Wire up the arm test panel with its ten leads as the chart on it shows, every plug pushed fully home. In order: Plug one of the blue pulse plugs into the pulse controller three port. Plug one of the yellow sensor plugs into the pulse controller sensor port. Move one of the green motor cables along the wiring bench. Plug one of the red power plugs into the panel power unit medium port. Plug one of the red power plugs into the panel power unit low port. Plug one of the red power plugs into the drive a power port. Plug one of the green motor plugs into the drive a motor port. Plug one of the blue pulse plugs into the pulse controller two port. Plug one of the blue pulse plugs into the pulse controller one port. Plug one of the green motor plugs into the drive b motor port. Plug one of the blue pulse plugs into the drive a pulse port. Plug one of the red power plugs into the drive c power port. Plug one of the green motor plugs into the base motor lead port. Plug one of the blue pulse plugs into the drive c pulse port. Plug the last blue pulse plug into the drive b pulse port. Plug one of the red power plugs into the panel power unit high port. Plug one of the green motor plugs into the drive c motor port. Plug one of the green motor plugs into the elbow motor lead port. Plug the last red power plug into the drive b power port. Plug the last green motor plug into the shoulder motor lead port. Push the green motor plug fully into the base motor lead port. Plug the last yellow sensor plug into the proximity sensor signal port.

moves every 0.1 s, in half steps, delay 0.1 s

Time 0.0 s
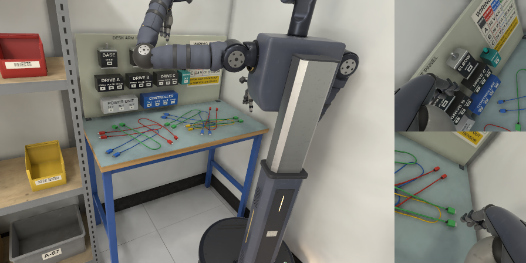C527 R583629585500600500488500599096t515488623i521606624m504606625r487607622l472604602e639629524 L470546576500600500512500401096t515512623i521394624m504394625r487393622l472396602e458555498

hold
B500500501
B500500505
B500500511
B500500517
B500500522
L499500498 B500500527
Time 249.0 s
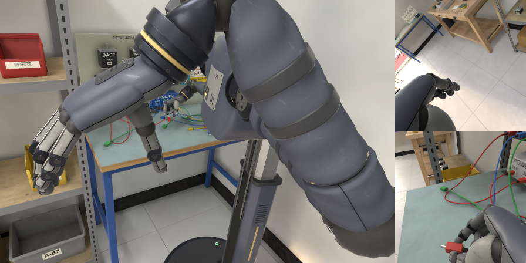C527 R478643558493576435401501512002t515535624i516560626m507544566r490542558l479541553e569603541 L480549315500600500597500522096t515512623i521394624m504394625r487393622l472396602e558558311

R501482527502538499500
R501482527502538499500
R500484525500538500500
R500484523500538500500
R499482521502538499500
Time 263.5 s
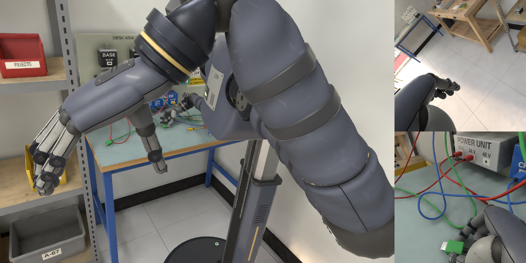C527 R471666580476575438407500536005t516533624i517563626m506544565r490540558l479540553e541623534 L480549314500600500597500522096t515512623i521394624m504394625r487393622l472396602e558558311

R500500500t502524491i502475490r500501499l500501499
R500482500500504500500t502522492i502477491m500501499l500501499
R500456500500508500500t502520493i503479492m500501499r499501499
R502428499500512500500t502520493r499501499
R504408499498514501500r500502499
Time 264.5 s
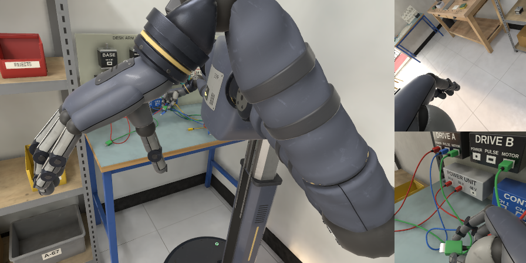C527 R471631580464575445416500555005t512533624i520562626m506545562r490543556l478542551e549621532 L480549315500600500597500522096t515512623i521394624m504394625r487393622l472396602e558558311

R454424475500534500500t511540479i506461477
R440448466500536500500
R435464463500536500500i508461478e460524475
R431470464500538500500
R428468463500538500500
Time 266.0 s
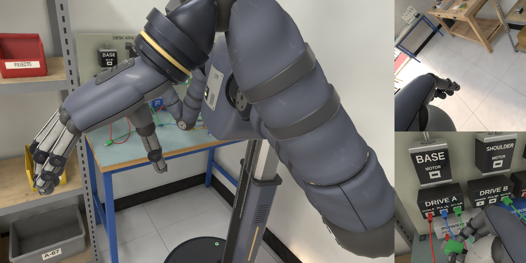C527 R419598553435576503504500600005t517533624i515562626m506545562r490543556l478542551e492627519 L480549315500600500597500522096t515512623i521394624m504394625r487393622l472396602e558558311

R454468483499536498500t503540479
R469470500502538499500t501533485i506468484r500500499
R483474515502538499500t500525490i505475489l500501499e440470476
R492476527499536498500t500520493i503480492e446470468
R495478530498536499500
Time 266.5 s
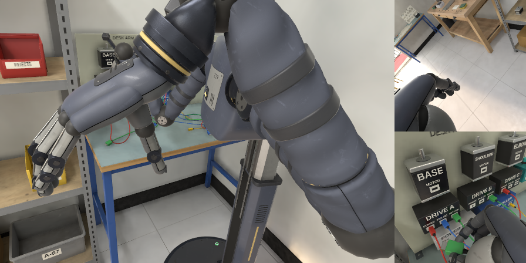C527 R409590552441577525539500592006t514533624i515563626m506545562r490543555l478542550e472619510 L480549315500600500597500522096t515512623i521394624m504394625r487393622l472396602e558558311

R495476530499538498500t502520493l500500501
R497476530499538498500
R495476530499538498500e455462487
R493482535499538498500e456460482
R488488540500538500500e459460494
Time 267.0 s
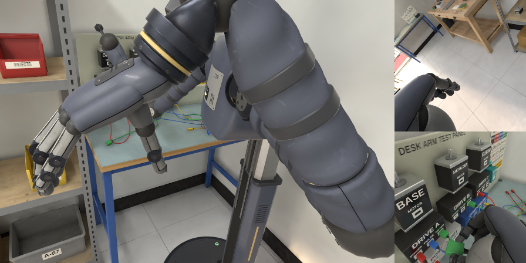C527 R409584561455578542568500573006t513532624i515562626m506545562r490543555l477542551e460608507 L480549315500600500597500522096t515512623i521394624m504394625r487393622l472396602e558558311

R481498553500536500500e460458496
R470510561500532500500e460454496
R469516558500526500500t504521492i504479492r500500501e467456500
R478516549500520500500t504526490i505475490e475464500
R486512533500512500500t505530488i506471487e484476500
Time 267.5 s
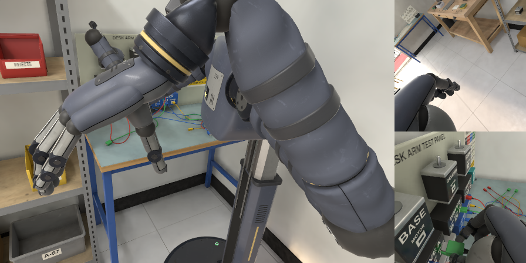C527 R403585576469579554587500550006t514533624i516562626m506545562r490543556l477542551e450597507 L480549315500600500597500522096t515512623i521394624m504394625r487393622l472396602e558558311

R489506515500506500500t505533485i506467484
R494502508t506535484i507466483
R496502507501502502500t504528489i505473489r500501499l501500499e495492495
R498502507t503520493i503480493e494492491
hold
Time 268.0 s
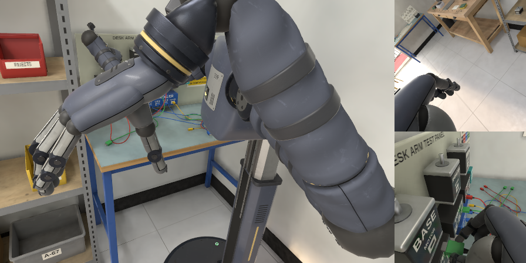C527 R401587580472578555589500545006t514533624i515562626m506545562r490544556l478542551e448594507 L480549315500600500597500522096t515512623i521394624m504394625r487393622l472396602e558558311

Rt504520493
Rr499500500
hold
hold
R497496503495506495500e484474496
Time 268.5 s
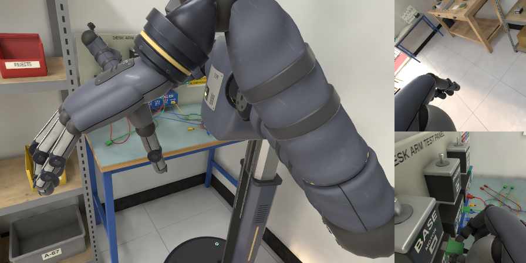C527 R401587580472578555589500545006t514533624i515563626m506545562r490544555l478542550e448594506 L480549315500600500597500522096t515512623i521394624m504394625r487393622l472396602e558558311

R491492504488510493500e472452495
R488490503484512494500e472444503
R491490506486512495500e475446507
R491494513491508498500e483458505
R489498515e489472505
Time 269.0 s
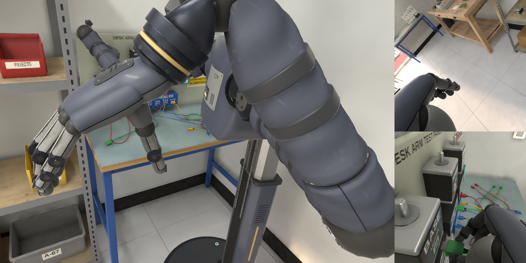C527 R399585582480585549593500537006t514533624i515563626m506545562r489544555l478542550e442581507 L480549314500600500597500522096t515512623i521394624m504394625r487393622l472396602e558558311

R491498515e495482503
R495498512e494486502
R496498507t504522492i504477491l500499501e496490499
R497500505t505526490i505473489
Rt506529488i506469486
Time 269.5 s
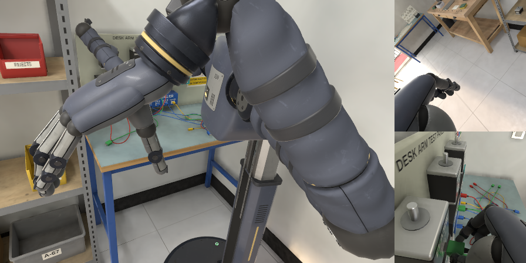C527 R397585584481585548593500537006t513533624i516563626m506545562r489544555l478542551e441578507 L480549314500600500597500522096t515512623i521394624m504394625r487393622l472396602e558558311

Rt507533485i507466483
Rt508536482i508462480
Rt508540479i509459477
hold
Rt508539479
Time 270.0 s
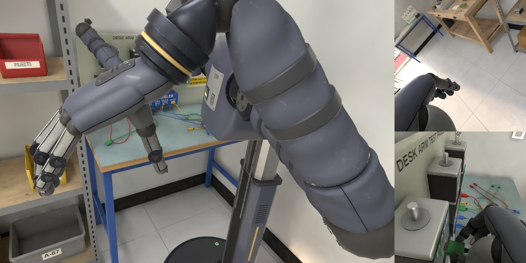C527 R397585584481585548593500537005t513534624i515563626m506545562r489544555l478541551e441578507 L480549314500600500597500522096t515512623i521394624m504394625r487393622l472396602e558558311

hold
hold
hold
hold
hold
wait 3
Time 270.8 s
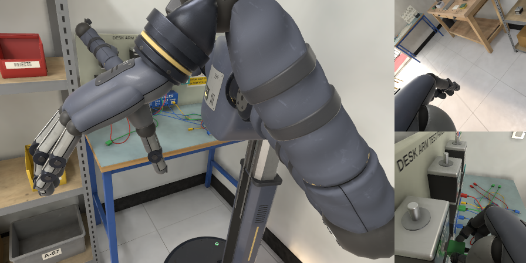C527 R397585584481585548593500537004t513535624i515563626m506545562r489544555l478541551e441578507 L480549314500600500597500522096t515512623i521394624m504394625r487393622l472396602e558558311

hold
hold
hold
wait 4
R496502507500502500500t510538480i509459477
R492502510500504500500e494482508
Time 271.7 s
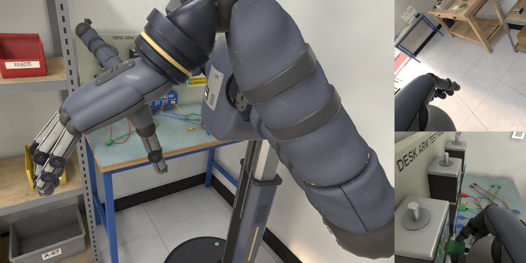C527 R397585584481585549593500537004t512535624i515563626m506545562r489544555l478541551e441578507 L480549314500600500597500522096t515512623i521394624m504394625r487393622l472396602e558558311

R491502513500506500500e493476506
R489504515e493478506
R489504520
R487504522502502499500
R485506522502506499500
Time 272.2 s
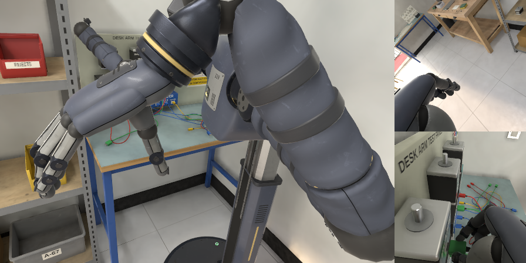C527 R396584585483586549594500533003t510536623i515565626m506545562r489544555l478541551e439573509 L481549313500600500597500522096t515512623i521394624m504394625r487393622l472396602e559558311

R485508521501510502500t509536481
R487508520501510502500
R488508518501510502500
R489506515
R492504510500502500500
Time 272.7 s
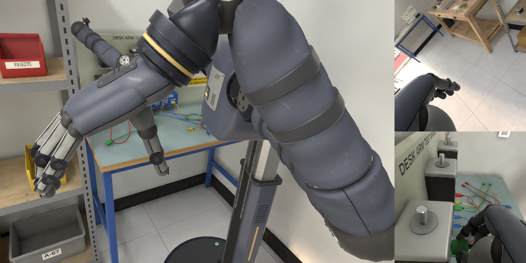C527 R395585586488585550597500524001t506540621i514568626m506545562r489544555l478541551e439568513 L481549314500600500597500522096t515512623i521394624m504394625r487393622l472396602e558558311

R492504510
hold
Rt515532483i510454476
R494506510t511525489i507464485
R498506501t504509497i502487497
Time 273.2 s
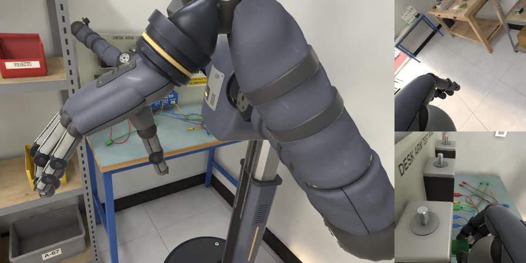C527 R395585586488586550597500523001t506540621i514568626m506545562r489544555l478541551e439567513 L481549314500600500597500522096t515512623i521394624m504394625r487393622l472396602e558558311

R504506493t500499500i500501500e500514475
R504506493t499499500i500503500e500510475
R504502493500498500500t499498500i500504500
R512488484502490499500t499497499i500504499
R523476477502480499500t504487501i500506499m500499505r500498504l501499504
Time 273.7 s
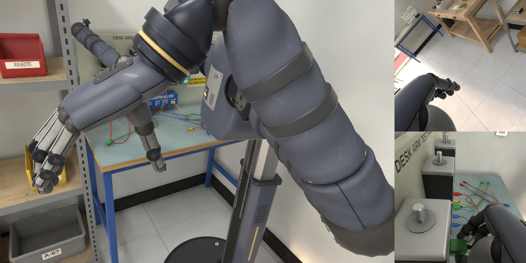C527 R396585585487585550597500525006t506537622i515571626m506545562r489544555l478541551e439571507 L480549315500600500597500522096t515512623i521394624m504394625r487393622l472396602e558558311

R532468471500472500500t506488502i500502499m500498507r501497506l501499503
R535466468500468500500t507490502i500498500m500498508r501496505l501498506
R532470471500470500500t505495501m500500506r500499505l500500503
R527476478499476498500i500497500m500500505r500500504l500500503
R516486490m500500502l500500502
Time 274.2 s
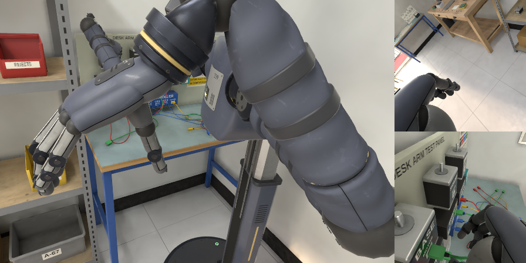C527 R404577577474585545587501549019t514524624i515572626m506543571r490540563l478540557e442581494 L480549314500600500597500522096t515512623i521394624m504394625r487393622l472396602e559558311

Rm500500502r500500502
R499502502502500499500r500500502
Rt501500501i500499500l501500501
R500500500500500500500
R499498498t501500500
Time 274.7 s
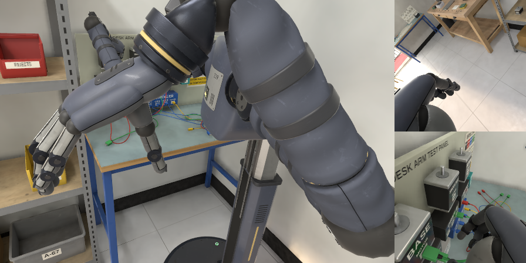C527 R405576577473585545585500552019t515523624i515571625m506543574r490540566l478540559e442581493 L480549315500600500597500522096t515512623i521394624m504394625r487393622l472396602e558558311

R497498497l500499501 L500500500 B500500498
R495500495500498500500 L495500503 B500500495
R492500492 L489500507500502500500 B500500491
R489502490500498500500 L486500508500504500500 B500500487
R486500487500498500500 L486500508 B500500484
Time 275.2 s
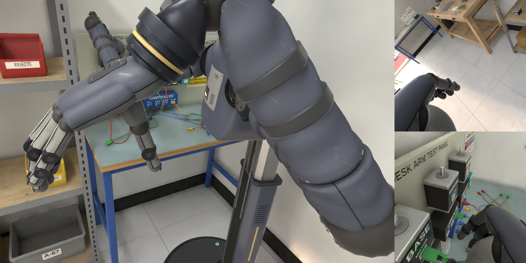C527 R406576577473585545586500552019t515523624i515571625m506543574r490540566l478539560e443581495 L476549317500600500598500520096t515512623i521394624m504394625r487393622l472396602e555556311

R482500480500496500500 L487498507500502500500 B500500482
R476500473500494500500 L489498507500502500500 B500500481
R473500468498492501500 L491500506500502500500 B500500479
R468500465498492501500 L493500504 B500500478
R466500463500492500500 L495500503500502500500 B500500478
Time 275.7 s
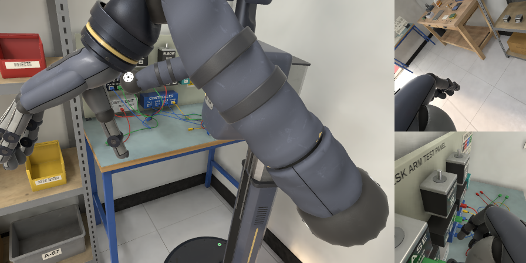C527 R409576581474585545587500550019t515523624i515571625m506543574r490540566l478539560e447580498 L464549324500600500599500510096t515512623i521394624m504394625r487393622l472396602e545552311

R465500462500492500500 B500500478
R465500460500492500500 B500500479
R465500462500492500500 L504500499 B500500481
R465500462501492502500 L505500497501498502500 B500500484
R468500465501492502500 L507498494 B500500486
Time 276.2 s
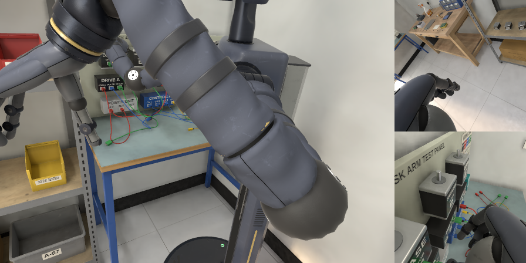C527 R409576581475585545587500549019t515523624i515571625m506543574r490540566l478539560e450578500 L454549331500600500600500502096t515512623i521394624m504394625r487393622l472396602e534553311

R473500468500494500500 L508498492500498500500 B500500489
R476498473500496500500 L510500491 B500500492
R482498480500496500500 L513500493500498500500 B500500496
R485500483500496500500 L514500490500496500500
R488500487500496500500 L512500491
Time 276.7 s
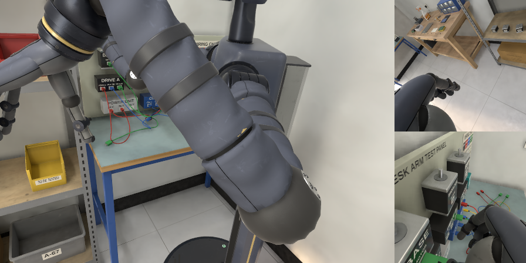C527 R406576578473585545586500551019t515523624i515571625m506543574r490540566l478539560e451577500 L453549332500600500600500501096t515512623i521394624m504394625r487393622l472396602e531556312

R493500489 L509500494500498500500
R496500493 L505500497
hold
hold
R501500502
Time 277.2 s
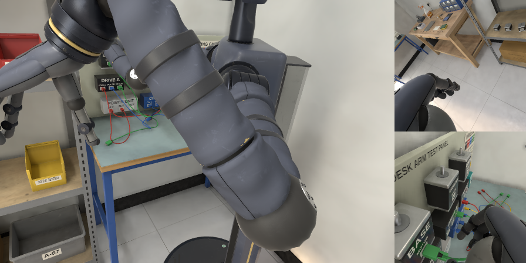C527 R404576576473585545585500552019t515523624i515571625m506543574r490540566l478539560e451577499 L454549331500600500600500503096t515512623i521394624m504394625r487393622l472396602e531558312

R501500502
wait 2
R514520490502490501500e515538486
R528540480502480501500e534578479
R540556471505472503500e554608484
R545562468505468505500e572620498
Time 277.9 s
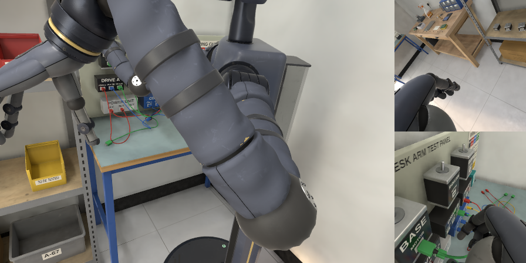C527 R408582573468584543580500560019t515523624i515571625m506543574r490540566l478539560e458591496 L454549331500600500600500503096t515512623i521394624m504394625r487393622l472396602e531558312

R549568467505464505500e587622510
R547566467503464505500e597612524
R546566463503464505500e606602534
R545564459503464505500e614590543
R548568461503462505500e624578546
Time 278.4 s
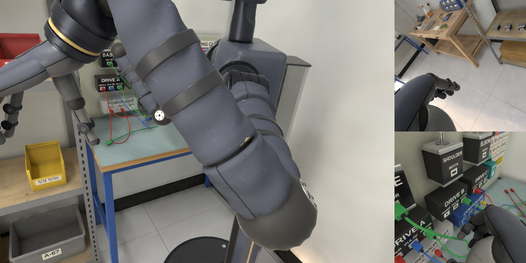C527 R420599563450580533556500583019t515523624i515571625m506543574r490540566l478539560e485621502 L454549331500600500600500503096t515512623i521394624m504394625r487393622l472396602e531558312

R549572467501462504500e631564528
R554568478501464504500e636550521
R563560494502464506500e644536545
R574548522501464504500e652522570
R585534548499466502500e650502567
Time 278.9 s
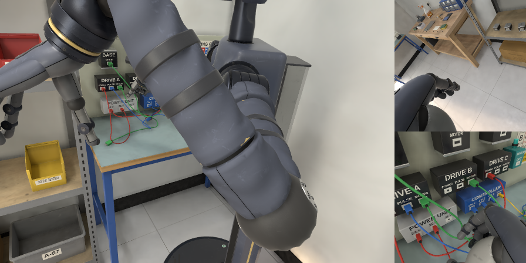C527 R434617556438577516524499597019t515523624i515571625m506543574r490540566l478539560e523633515 L454549330500600500600500503096t515512623i521394624m504394625r487393622l472396602e531558312

R592518561499470502500e642486554
R593506565501474502500e634474546
R589500566500474500500e628462541
R585500565500474500500e625450536
R585504567498474501500
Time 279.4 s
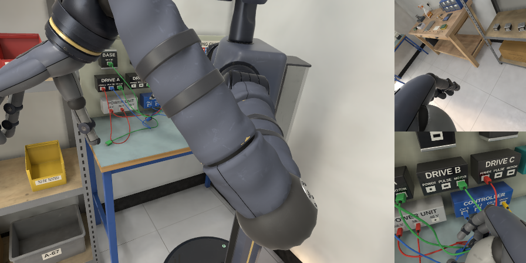C527 R458620572435576498497500600019t515523624i515571625m506543574r490540566l478539560e560625527 L454549330500600500600500503096t515512623i521394624m504394625r487393622l472396602e531558312

R587514566498474501500
R581534557499474502500
R571560544499474504500
R550582526501478504500
R528590513501482502500
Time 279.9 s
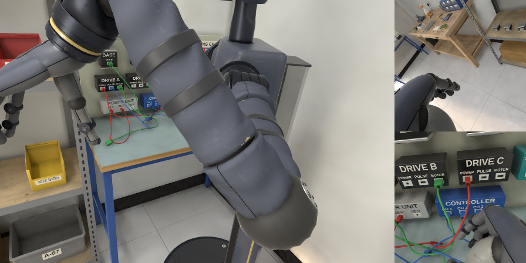C527 R480630587437575482472500596019t515523624i515571625m506543574r490540566l478539560e585607529 L455549331500600500600500503096t515512623i521394624m504394625r487393622l472396602e531558312

R516580506499486502500
R512558505499490502500
R507530502500496500500
hold
hold
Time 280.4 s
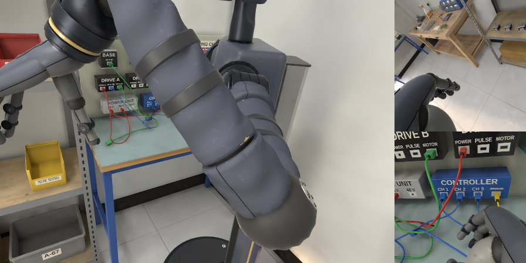C527 R483645588438575476463500593019t515523624i515571625m506543574r490540566l478539560e588604530 L454549331500600500600500503096t515512623i521394624m504394625r487393622l472396602e531558312

hold
hold
hold
R493518504t500504500i500495500
R484536508
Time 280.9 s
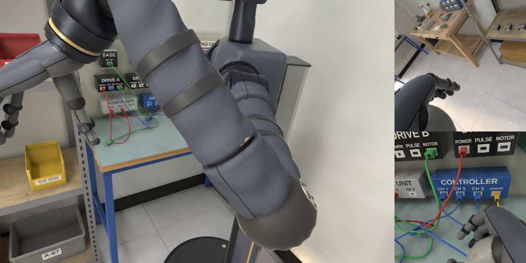C527 R483646588438575476464500593018t515523624i515570626m506543574r490540566l478539560e587605531 L455549331500600500600500503096t515512623i521394624m504394625r487393622l472396602e531558312

R480544511t500504500i500494500
R482542509t500503500
R486534508t500503500i501495499
R489524507t501513497i502486496m500500498r500500498l501501498
R495512503t500501500i500497500m500500501r500500499l501500500
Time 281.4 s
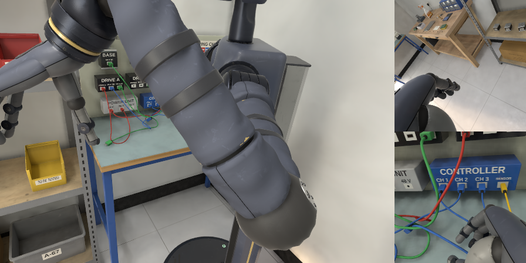C527 R478656591438575476463500593006t516531624i516560624m506543573r490540566l479539560e581609533 L454549331500600500600500503096t515512623i521394624m504394625r487393622l472396602e531558312

Rt501507498i501493498m500500499r500500498l500501498
Rt499495502i499508502m500500502r500500501l500500501
Rt499496501
hold
Rt500500501i500501500
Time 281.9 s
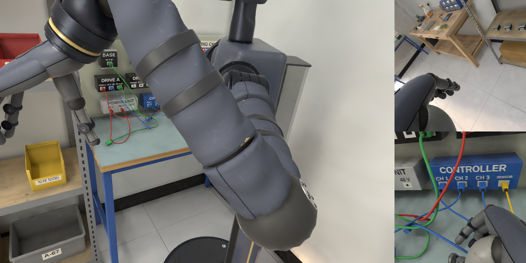C527 R478657591438575476464500593008t515530624i516563625m506543575r490540566l479539560e581609533 L454549331500600500600500503096t515512623i521394624m504394625r487393622l472396602e531558312

Rt500505500i500496500
Rt500506500
R501502502t500506499i500496500
Rt500505500i500495500
R500500500t500504500
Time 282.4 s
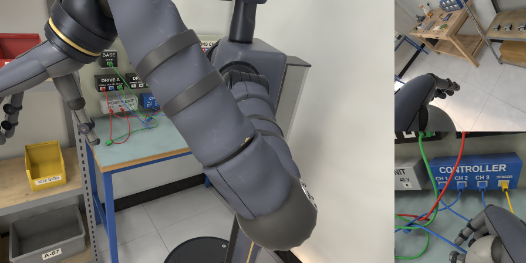C527 R478657591438575476464500593000t515537624i516558625m506543575r490540566l479539560e581609533 L454549331500600500600500503096t515512623i521394624m504394625r487393622l472396602e531558312

Rt500503500i501495500
Rt500504500i501495500
Rt500504500i501495500
Rt500505500i501494499
Rt500508499i501493498
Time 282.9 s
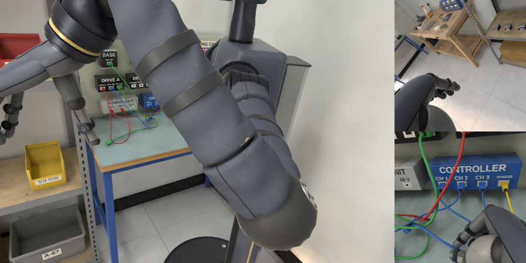C527 R478657591438575476464500593000t515538625i517554626m506543575r490540566l479539560e581609533 L454549331500600500600500503096t515512623i521394624m504394625r487393622l472396602e531558312

hold
Rt500507498i501493498m500500499
Rt501513495i502485495m500500497r500500498l500500498
Rt502519492i503479492r500500497
Rt502520492i504480492m500500497l501500497
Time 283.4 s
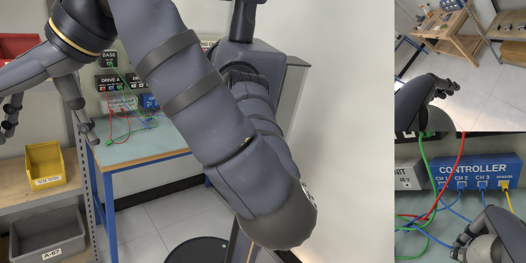C527 R478657591438575476464500593000t515541625i517551626m506543572r490540564l479539558e581609533 L454549331500600500600500503096t515512623i521394624m504394625r487393622l472396602e531558312

Ri503481492m500500497r500500497l501501497
Rt501520492m500500497r500500497
Rm500500497r500500497l500500498
Rm500500497r500500497l500500498
R504488501m500500497l500500498
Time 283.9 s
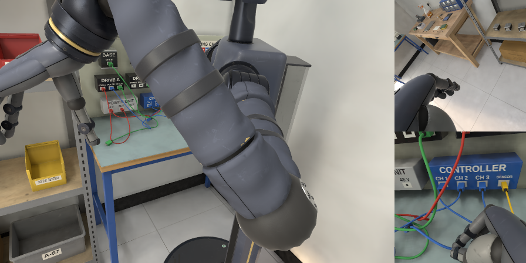C527 R478657591438575476464500593000t515541625i517551625m507543568r490540560l479540554e581609533 L454549331500600500600500503096t515512623i521394624m504394625r487393622l472396602e531558312

R513470503m500500497r500501497l500501498
R521456501m500500497l500501498
R522452498
R523452494m500501498r499501498l500501498
R524454490
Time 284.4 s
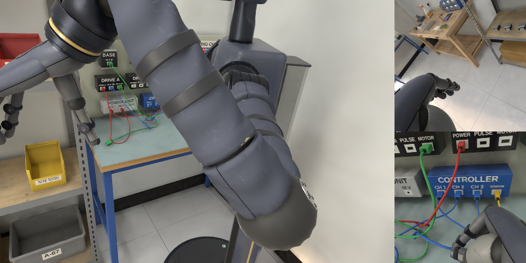C527 R483646590438575476464500593000t515541625i517551625m507544564r490541557l478541552e587604532 L454549331500600500600500503096t515512623i521394624m504394625r487393622l472396602e531558312

R525456485m500501499e521486478
R525456483m500501499r500502499e518492473
R522458482e519486478
R518462483r500501500e519480487
R512474489e513486493
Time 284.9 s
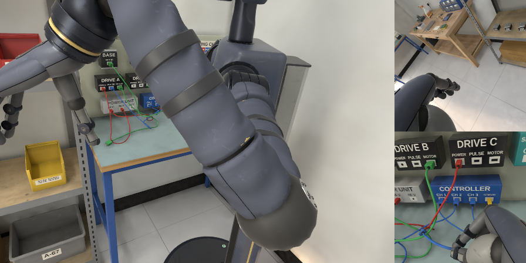C527 R489634586438575476464500593000t515541625i517551625m506545562r490543556l478542551e593600527 L454549330500600500600500503096t515512623i521394624m504394625r487393622l472396602e531558312

R503488495
hold
hold
hold
R503500497
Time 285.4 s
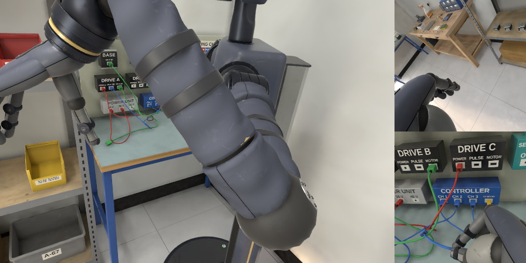C527 R490633585438575476464500593000t515541625i517551625m506545562r490543556l478542551e593599526 L454549331500600500600500503096t515512623i521394624m504394625r487393622l472396602e531558312

R514500482500498500500
R524502465500496500500
R532506457500494500500
R536514456500494500500
R532528457498494501500
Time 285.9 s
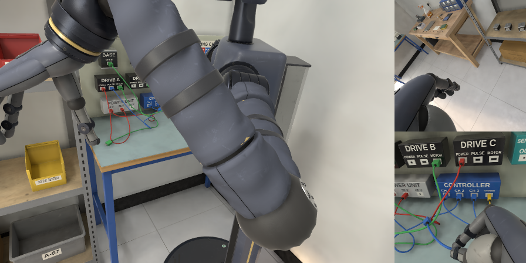C527 R496635577439575474460500592000t515541625i517551625m506545562r490543556l478542551e599594518 L454549330500600500600500503096t515512623i521394624m504394625r487393622l472396602e531558312

R525542460498494501500
R516552473500494500500
R511556485500494500500
R506558490500494500500
R501560489
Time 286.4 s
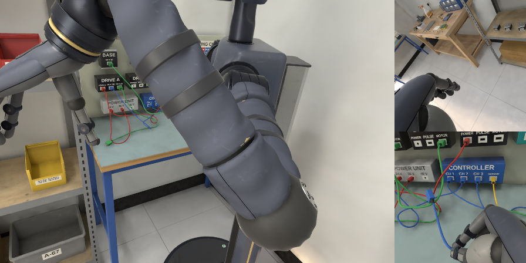C527 R500648570440575470455500590000t515541625i517551625m506545562r490543556l478542551e601592514 L454549331500600500600500503096t515512623i521394624m504394625r487393622l472396602e531558312

R499560488500496500500
R499560488500496500500
R498554492
R497546497500498500500
R500526500
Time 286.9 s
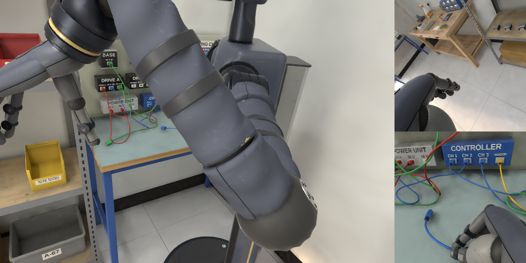C527 R500663567441574469453500588000t515541625i517551625m506545562r490543556l478542551e598596517 L454549331500600500600500503096t515512623i521394624m504394625r487393622l472396602e531558312

R500508500
hold
hold
hold
hold
